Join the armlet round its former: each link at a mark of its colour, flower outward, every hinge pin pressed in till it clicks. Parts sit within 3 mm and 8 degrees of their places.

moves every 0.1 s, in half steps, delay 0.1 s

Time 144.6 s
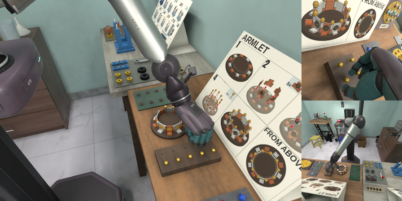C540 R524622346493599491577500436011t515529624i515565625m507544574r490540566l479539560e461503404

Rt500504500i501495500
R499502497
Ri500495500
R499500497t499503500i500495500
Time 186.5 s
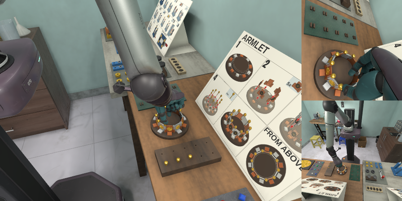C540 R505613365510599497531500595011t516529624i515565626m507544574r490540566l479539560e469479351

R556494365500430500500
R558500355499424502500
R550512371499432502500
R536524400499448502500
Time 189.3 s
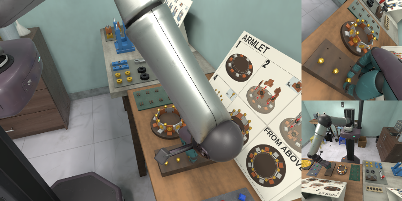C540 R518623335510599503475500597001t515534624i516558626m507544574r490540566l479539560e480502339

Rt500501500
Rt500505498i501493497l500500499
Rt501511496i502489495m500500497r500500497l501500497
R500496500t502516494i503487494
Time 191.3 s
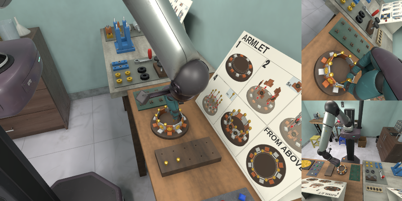C540 R509609364510599502475500597000t515536624i516555626m507545562r490543556l478542551e472483356

R497504497
R497510497e506508490
R497514497
R499514497
R499512497
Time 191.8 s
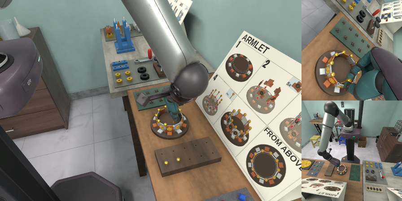C540 R509612363510599502475500597000t515536624i516555626m507545562r489543556l478542551e473484355

R499510497
R498508499
R498508499
R498506499
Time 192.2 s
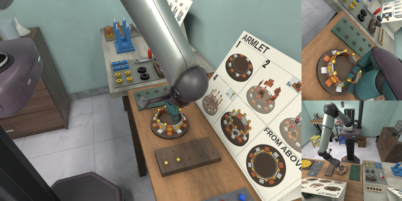C540 R509613363510599503475500597000t515536624i516555626m507545562r489543556l478542551e474486355

R498506499
hold
hold
hold
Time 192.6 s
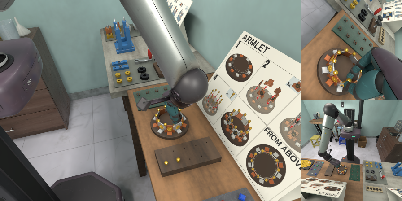C540 R509614363510599503475500597000t515536624i516555626m507545562r489543556l478542551e474486354

hold
R498502499
R499508497
R499512497
R499514497
R499512497
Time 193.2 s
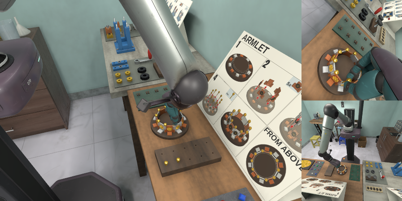C540 R509615363510599503475500597000t515536624i516556626m507545562r489543556l478542551e475488354

R496510499t502510497i502489496
R498508499t501503499i501496499
R498504499t500499500i500501500
Rt500497500i500503500
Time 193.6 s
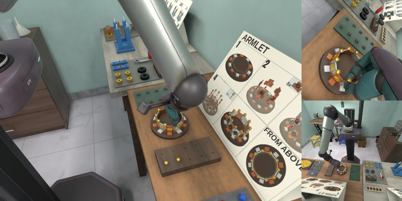C540 R509617363510599503475500597000t515535624i516556626m507545562r489543556l478542551e475489354

Rt500495500i499505500
Rt500493500i499509499m500499505r500498504l501498504
Rt500496500i499507499m500499504r500499503l500499503
Ri499503500m500499507r500498506l501498506
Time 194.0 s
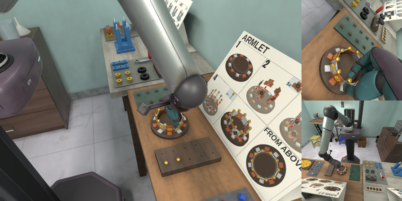C540 R509617363510599502475500597010t515529624i516563625m507544565r490542558l478541553e475489354

Rr500499504l500499503
R498494499m499501504r500500504l500500503
R498490499m499501503r500500502l500500502
R497484501m500500502r500500502
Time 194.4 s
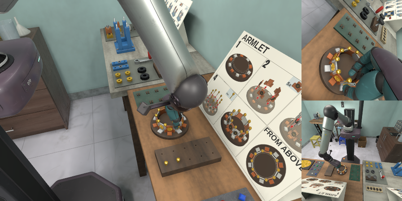C540 R509617363510599503475500597011t515528624i515565626m506544571r490541563l478540557e475488354

R497478503m500500502r500500502l501500501
R496478511m500500502r500500502l501500501
R493480517r500499501
R492486520r500499501
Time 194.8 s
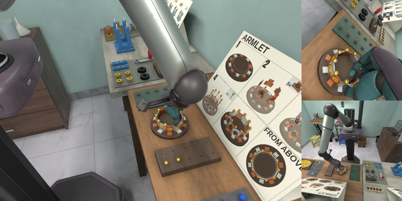C540 R508614364510599503475500597011t515528624i515565626m506544573r490541565l479539559e474486355

R493494519l500500501
R496500511
R498504506
R497510501
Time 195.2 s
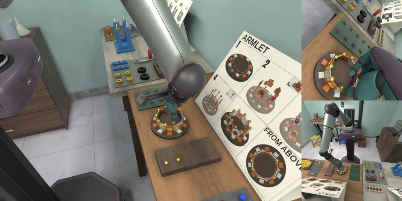C540 R508613367510599502475500597011t515528624i515565626m506544574r490540566l478539560e473485357

R497514501
R498516499
R498518499
R498520499
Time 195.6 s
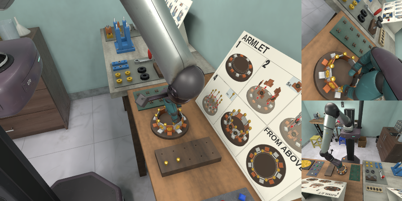C540 R508615367511599502475500597011t514529624i515565626m506544574r490540566l478539560e474486356

R498522499t501500501
R498518499t502500501
hold
hold
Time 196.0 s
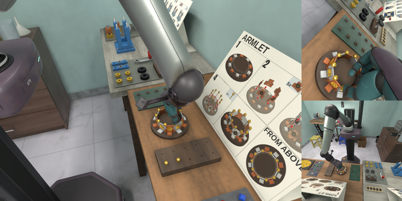C540 R508617367511599502475501597010t514529624i515565626m506544574r490540566l478539560e475488356

hold
R496500499
R497492497t502499501
R499478482502492501500
R499468461502482501500t502499500
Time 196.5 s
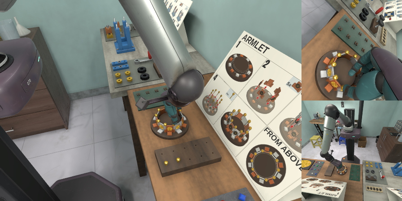C540 R508616367511599502475501597011t515529625i515565626m506544574r490540566l478539560e474487356

R502468421502462501500t501500500
R505480386502442501500t499500500
R507492359499428502500t499500500e523546449
R507500350499424502500
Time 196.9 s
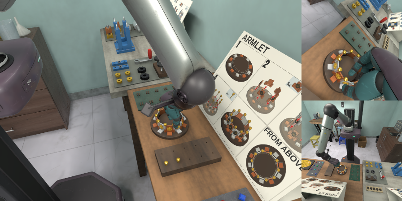C540 R508612354510599506454500589011t516528625i515565626m506544574r490540566l478539560e476490351

R505512370499434502500
R502524399499450502500
R500530440499468502500
R499528470
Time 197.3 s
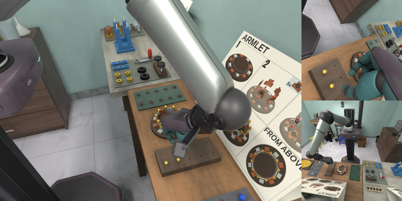C540 R509614334507599508426499567011t515528625i515565626m506544574r490540566l478539560e479499344

R498518488
hold
hold
hold
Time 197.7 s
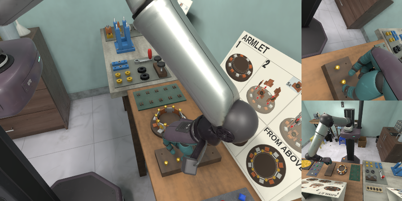C540 R509617332506599508423499564011t515528625i515565626m506544574r490540566l478539560e480501344

hold
R499508502501500498500
R499514502
R499522502
R499522502499500497500
